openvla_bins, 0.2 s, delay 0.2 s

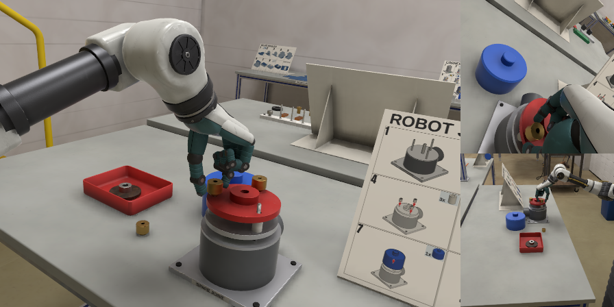R -25 46 570, -8 94 33, 72 -17 67, 18, tips 15 24 124, 15 70 125, 6 44 71, -10 41 63, -22 39 56. Base. Camera 387, 8 -94 -33

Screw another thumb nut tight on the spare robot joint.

129 128 129 132 75 110 49 128 128 128 128 128 128 128 128 129 128 128 129 127 128 129 128 128 128
